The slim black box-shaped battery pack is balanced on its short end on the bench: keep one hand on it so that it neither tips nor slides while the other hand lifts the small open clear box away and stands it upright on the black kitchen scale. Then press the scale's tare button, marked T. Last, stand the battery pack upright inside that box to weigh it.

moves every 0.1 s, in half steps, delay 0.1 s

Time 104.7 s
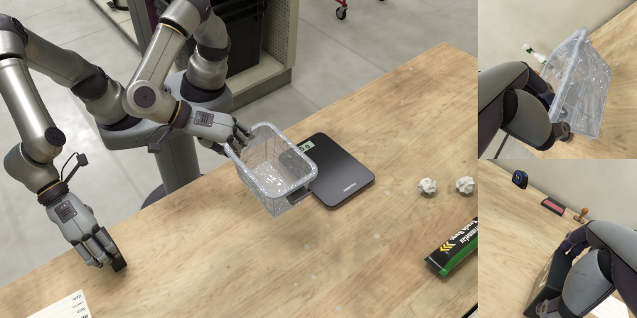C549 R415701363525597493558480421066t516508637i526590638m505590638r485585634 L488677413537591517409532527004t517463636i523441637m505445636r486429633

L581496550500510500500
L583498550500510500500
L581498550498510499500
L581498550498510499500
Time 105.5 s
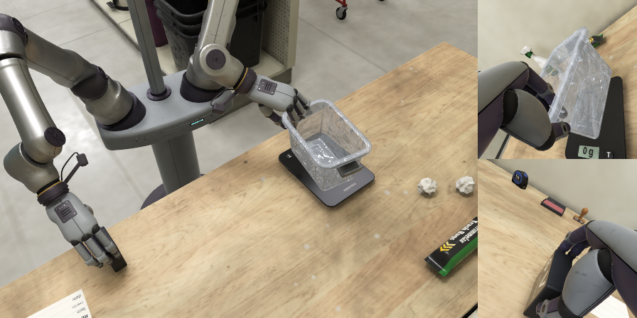C549 R415701363525597493558480421066t516508637i526590638m505591638r485585634 L523677434539591510414532540003t517463636i523441637m505445636r486429633

L538528523
L517528511500502500500
L503520503
L500508500
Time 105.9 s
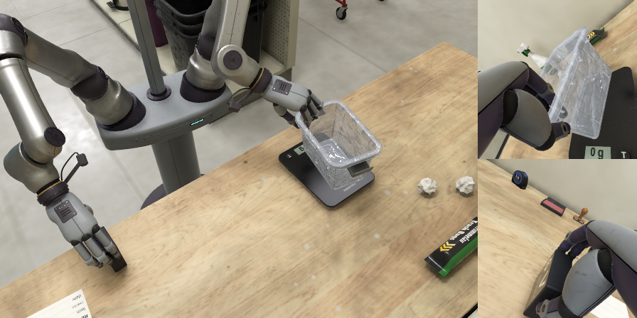C549 R415701363525597493558480421066t516508637i526590638m505591638r485585634 L530683438540591509416532543003t517463636i523441637m505445636r486429633

hold
hold
hold
L501500498499502502500
L503502497
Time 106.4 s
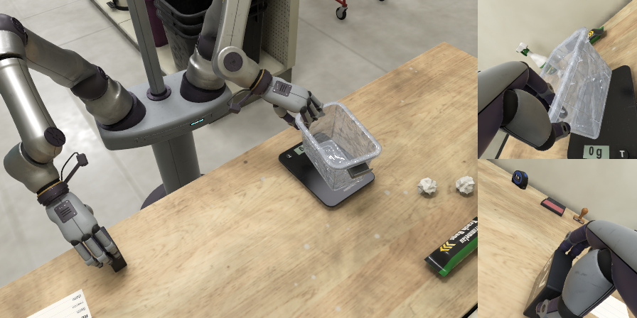C549 R415701363525597493558480421066t516508637i526590638m506591638r485585634 L530683438539592509416531544003t517463636i523441637m506445636r486429633

L503510499500502504500
L503516499500504504500
L503518499
L500514500
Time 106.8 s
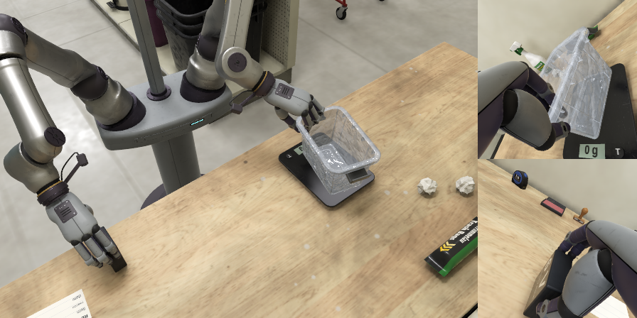C549 R415701363525597493558480421066t516508637i526590638m505591638r485585634 L530686437536593509416529546003t517463636i523441637m505445636r486429633

L498506499500500500500
L500502500
hold
hold
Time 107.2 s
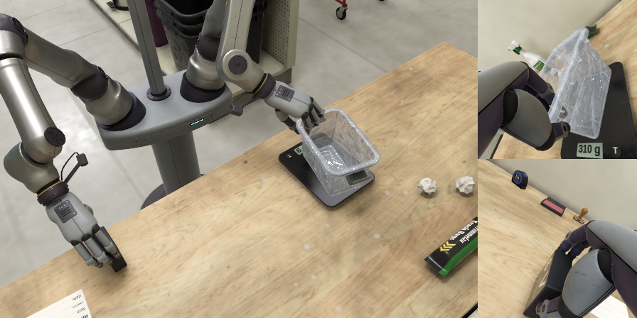C549 R415701363525597493558480421066t516508637i526590638m506591638r485585634 L530687437536593509416528546003t517463636i523441637m505445636r486429633

L500498500
hold
Lt502468485i499515493
hold
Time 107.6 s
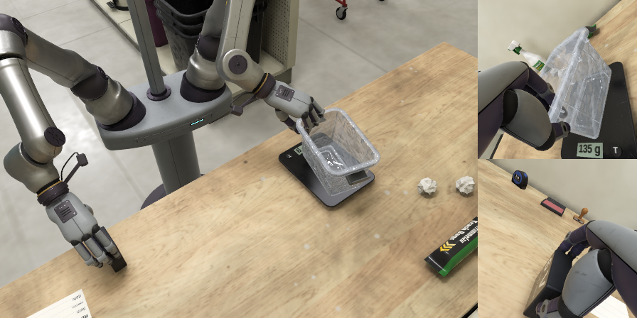C549 R415701363525597493558480421066t516508637i526590638m506591638r485585634 L530687437536593509416528546003t517463636i523441637m506445636r486429633

L500500500t501480493i499509496m500504498r500504499
Lt500496499i500501499m500501499r500501500
L500500500500500500500t500501500i500499500m500499500r500499500
Lt500501500i500499500m500498500r500498500
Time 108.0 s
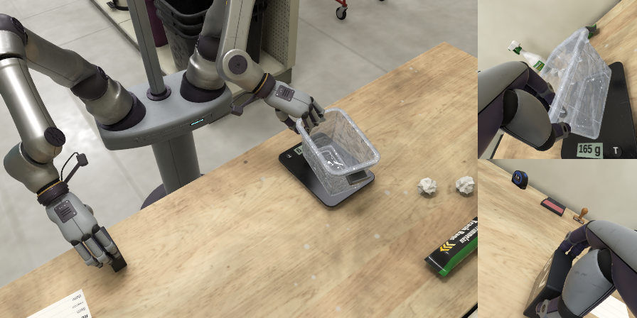C549 R415701363525597493558480421066t516508637i526590638m505591638r485585634 L530687437536593509416528546006t517465636i523440637m505444636r486428633

Lt500501500i500498500m500498500r500498500
Lt500502500i500497500m500497500r500497500
Lt500507500i501490501m500488501r499493500
Lt500512500i502484501m500482501r499487500
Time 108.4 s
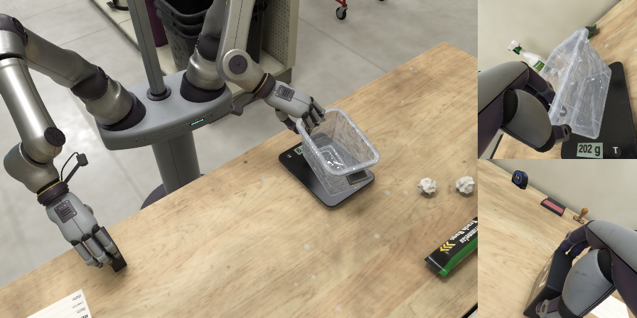C549 R415701363525597493558480421066t516508637i526590638m506591638r485585634 L530687437536593509416528546011t517467636i523437637m506441636r486425633

Lt500515500i502482500m500479501r499486500
Lt499516500i502482500m500483501r499484500
Li501488500m500486500r499489500
Lt500504500m500491500r500495500
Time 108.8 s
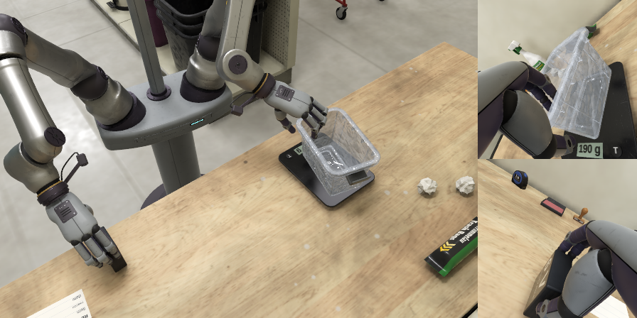C549 R415701363525597493558480421066t516508637i526590638m506591638r485585634 L530687437536593509416528546052t516485636i526415638m506417637r484407634

Lr500501500
Lr500503500
Lr500504500
Lr500504500
L500496500
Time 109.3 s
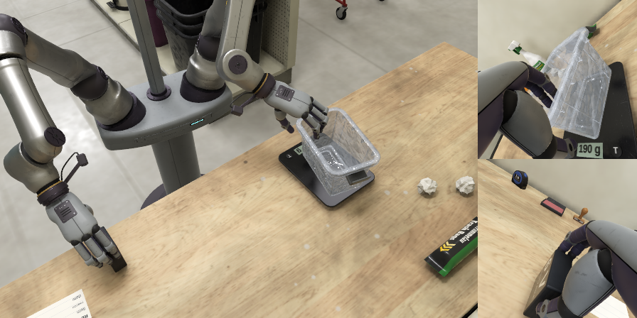C549 R415701363525597493558480421066t516508637i526590638m506591638r485585634 L530687437536593509416528546059t517487636i526411638m506410637r485408634

L497486501
L495470502
L490452504
L475446509501496503500
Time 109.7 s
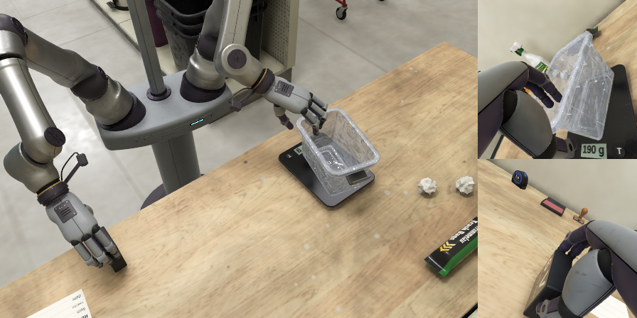C549 R415701363525597493558480421066t516508637i526590638m505591638r485585634 L529681438536593509416528546059t517486636i526411638m506410637r485410634

L444466515502490510500
L418492520502486516500
L404508522501484518500
L406520521502482520500
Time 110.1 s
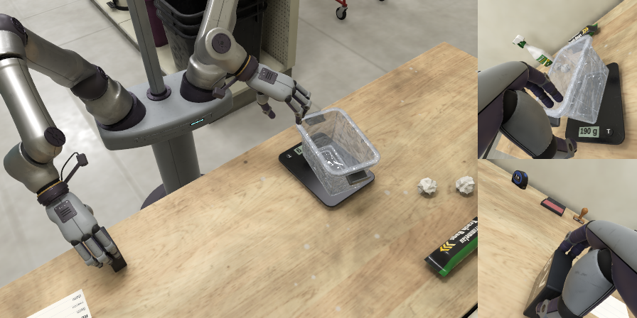C549 R415701363525597493558480421066t516508637i526590638m506591638r485585634 L516677442528595512411521539059t517486636i526411638m505410637r485410634

L415536521502482520500
L432552517503484519500
L457566510504486517500
L483572504503488514500
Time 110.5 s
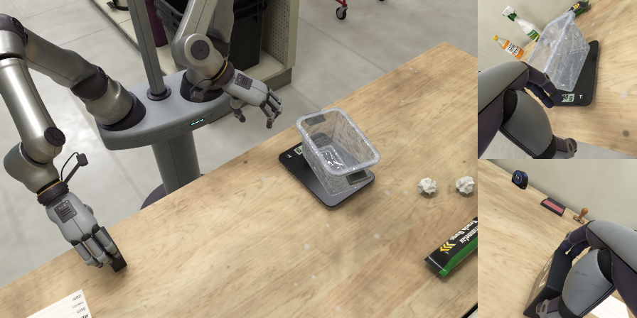C549 R415701363525597493558480421066t516508637i526590638m506591638r485585634 L498688446511598516404507527059t517486636i526411638m506410637r485410634

L499574502502490512500
L507564499501492507500
L509548499500496504500
L506528500498498504500
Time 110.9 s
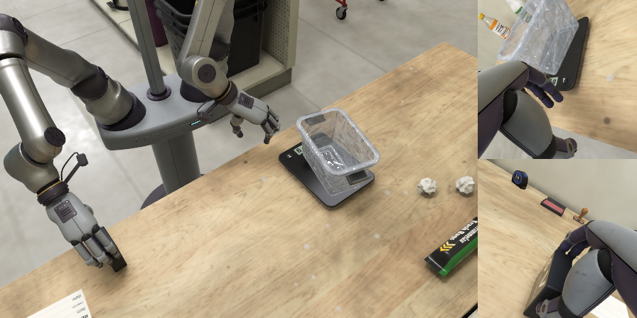C549 R415701363525597493558480421066t516508637i526590638m505591638r485585634 L498701446505598517402501522059t517486636i526411638m506410637r485410634

L503512499
Rt504540492m499486498
L500500500
hold
Lt502499501i500497500
Lt525489501i502481499m500492502r500497500
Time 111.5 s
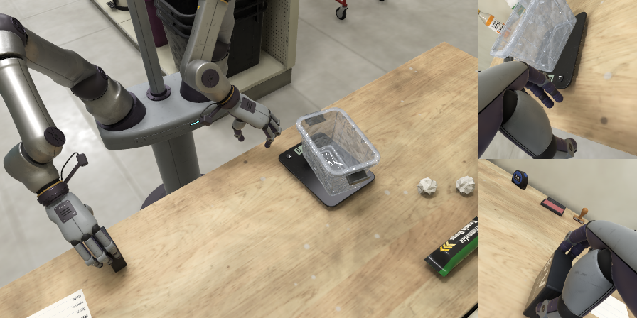C549 R415701363525597493558480421066t516508637i526590638m506590638r485585634 L499703446504599517402500521059t517486636i526411638m505410637r485410634

Lt551462489i504462492m500464501r498481501
Lt556437470i506446478m500438487r496454492
Lt529425453i505455474m500437475r495447482
Lt494435455i503472478m500458474r496458478
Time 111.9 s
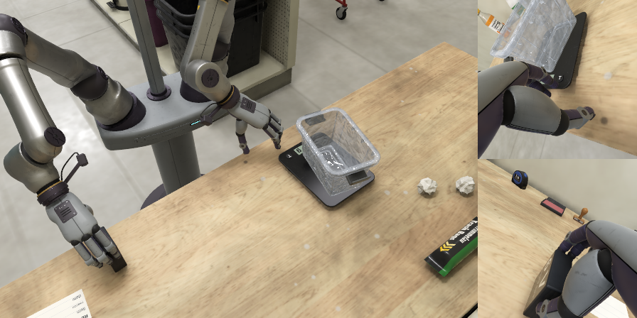C549 R415701363525597493558480421066t516508637i526590638m506590638r485585634 L499703446504599517402500521061t577439619i531362624m506360633r482376631

Lt483462473i501488488m500484487
Lt493487489i501495494r499492493
Lt495500503i500504505m500515513r500503502
Lt492510514i498512512m500572528r504536521
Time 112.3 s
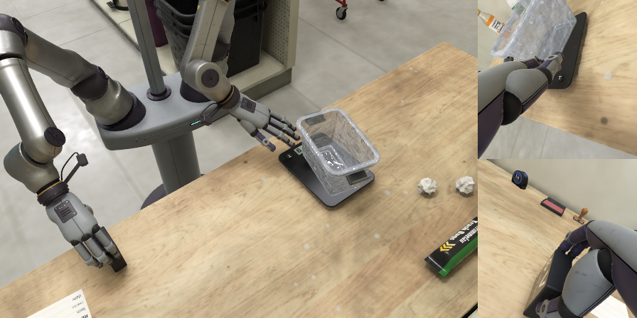C549 R415701363525597493558480421066t516508637i526590638m505590638r485585634 L499703446504599517402500521034t567389583i533343607m506333614r478346612

Lt482517519i497526521m500621498r509595514
Lt474520515m500613458r510614474
Lt479514507r507586443
Lt488508502i499507504m500518471r502536450
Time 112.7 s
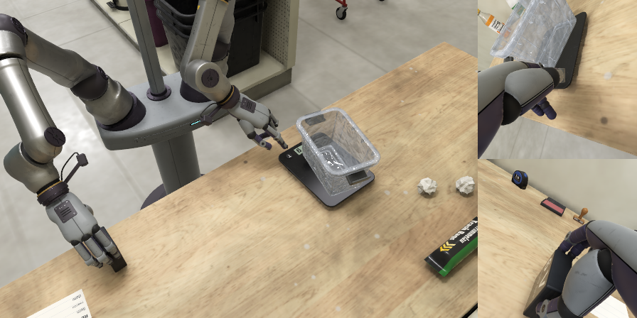C549 R415701363525597493558480421066t516508637i526590638m506590638r485585634 L499703446504599517402500521000t543408603i530368628m505463608r489457614

Lt497503500i499507504m500505485
Lt500502501m500502490r500501493
L503502499t500502501m500501493
L510504498t500502500
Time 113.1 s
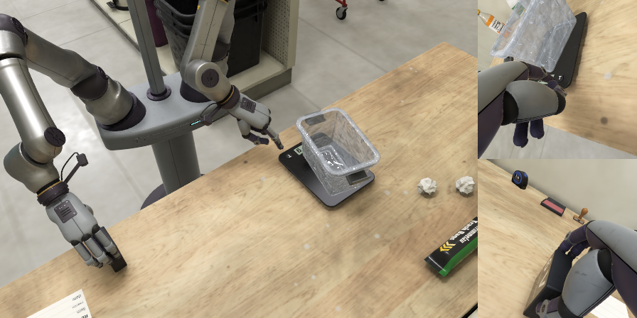C549 R415701363525597493558480421066t516508637i526590638m506590638r485585634 L499703446504599517402500521000t537413604i530375632m505472586r489475578

L517510496
L528516495t499500500
L533520494
L526518496
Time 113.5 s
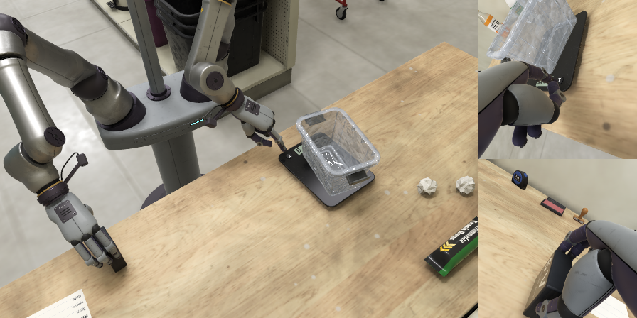C549 R415701363525597493558480421066t517508637i526590638m505590638r485585634 L502705445503599517402500521000t536414604i529376633m506472583r489475577

L514512497
hold
hold
hold
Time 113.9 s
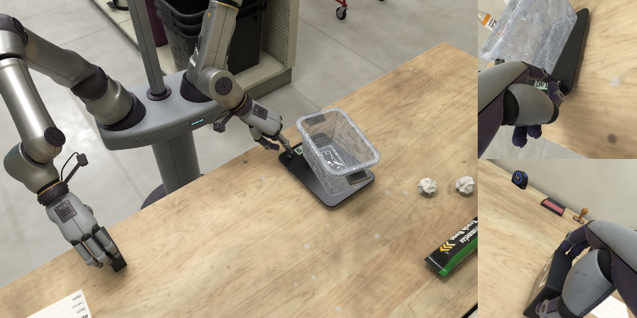C549 R415701363525597493558480421066t517508637i526590638m506590638r485585634 L506708445503599517402500521000t536414604i529376633m505472583r489475577

L501502498
L501506498
L500510500
L499512502
L500512500
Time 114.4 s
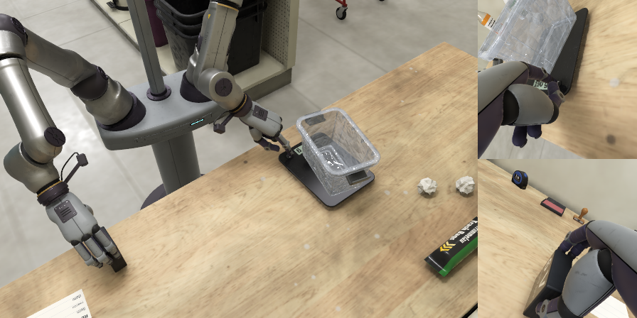C549 R415701363525597493558480421066t517508637i526590638m506590638r485585634 L506709444504599517402500521000t536414604i529376633m506472583r489475577

L500514500
R500500500500500500500 L500498500
hold
Li500501501
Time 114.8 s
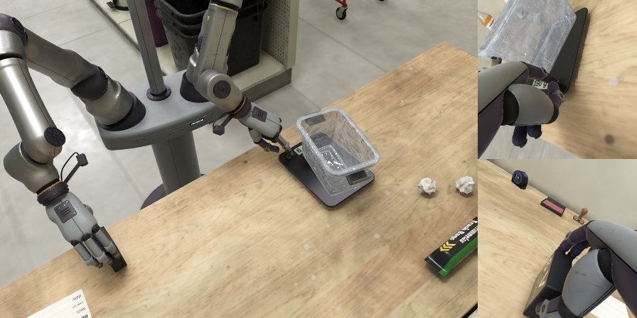C549 R415701363524597493558480421066t517508637i526590638m505590638r485585634 L506709444505599516402501521000t536414604i529375632m505472583r489475577

hold
hold
hold
L500494500i500502500
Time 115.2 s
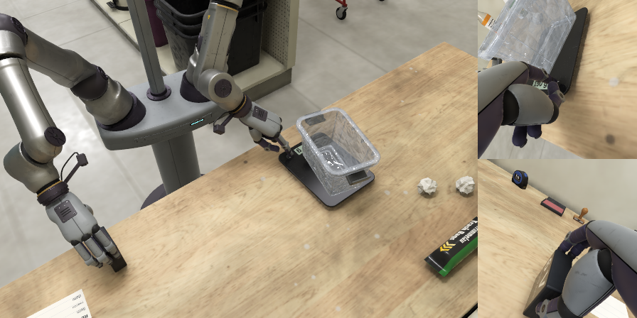C549 R415701363524597493558480421066t517508637i526590638m505590638r485585634 L506709444504599517402500521000t536414604i529375633m505472583r489475577

L497484501
L490476502i500501500
L483474504i500499500
L488482503
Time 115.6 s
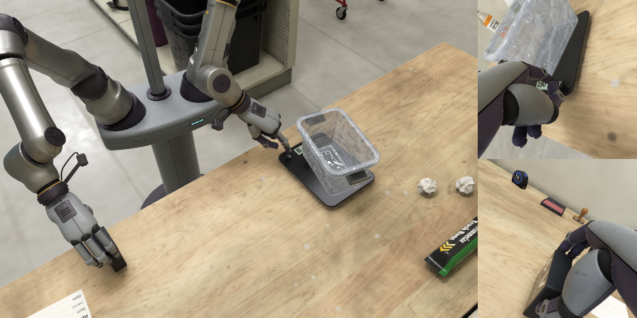C549 R415701363524597493558480421066t517508637i526590638m505590638r485585634 L505706445504599517402500521000t536414604i529377633m505472583r489475577

hold
L500500500
Ri499478497m499486497
R500498500 L498498499
R500488500 L491492501
R502470501 L481480503
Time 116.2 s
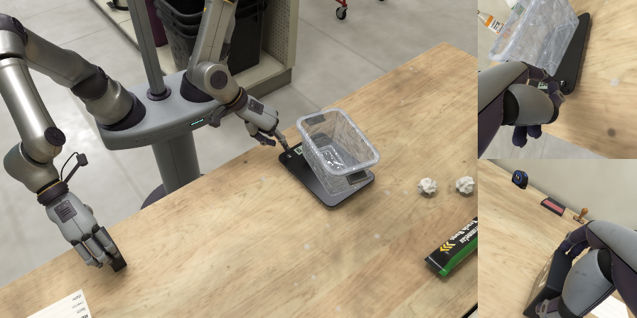C549 R415701363524597493558480421066t517508637i526590638m505590638r485585634 L504704445504599517402500521000t536414604i529376633m505472583r489475577

R502442501 L464462509
R504418502499500497500 L453444515
R506404502 L452428525500502500500
R507402503499500497500 L462418538499506502500
